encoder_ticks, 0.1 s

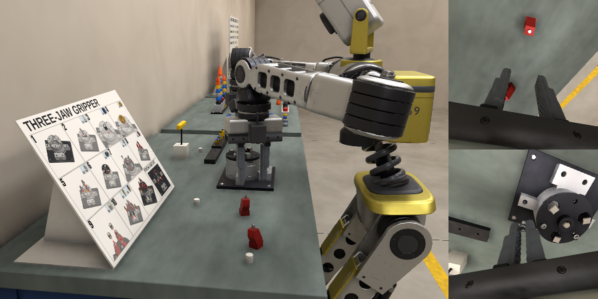R joints 91 33 -79 117 -84 100 -126, 357 -85 987, 0 0 -100, -52 86 0, 9. L joints 119 82 -108 135 -79 95 -20, 296 300 980, 0 0 -100, -95 -30 0, 36. Torso joints 382. Base. Camera 242 1135 1257, 13 -96 -26, -99 -13 0
3082,2418,1151,3376,1092,3186,610,9,3402,2985,822,3579,1144,3130,1816,36,382,0,0,2048

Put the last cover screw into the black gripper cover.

3081,2388,1153,3380,1092,3187,542,0,3402,2985,822,3579,1144,3130,1816,36,382,0,0,2048
